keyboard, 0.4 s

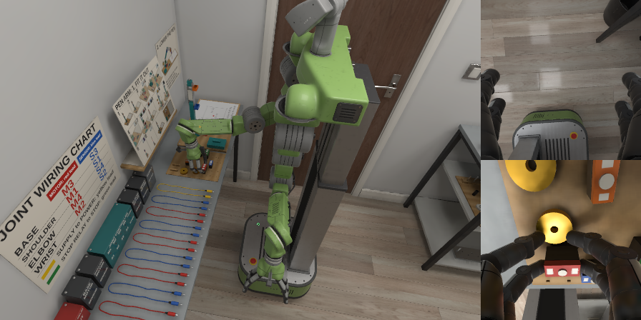R -162 1062 999, 21 98 -3, 15 0 99, 22, tips 18 -24 147, 18 14 147, -18 26 146, -18 -24 146. L 132 1060 395, -8 94 -34, -97 0 24, 126, tips 18 74 147, 18 -74 147, -18 -74 147, -18 74 147. Base. Camera 1082, 3 71 71, 100 -4 0

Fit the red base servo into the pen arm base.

R> a1 r21 w2 i1 e3 x15 index 0 -1 -1 ring 0 -1 1
